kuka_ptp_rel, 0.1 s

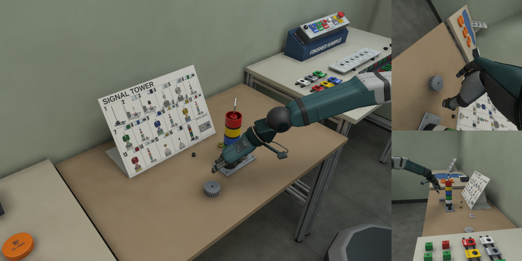R joints -13 45 68 21 -34, 792 161 120, 30 -28 -91, 77 63 6, 47, tips 15 4 124, 15 89 125, 6 43 74. Torso joints 480. Base. Camera 750 901 827, 15 -78 -61, -98 -19 1

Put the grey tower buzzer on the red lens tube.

PTP_REL {A1 -0.51, A2 1.24, A3 -0.40, A4 -1.35, A5 -3.34}
GRIP(46.5)
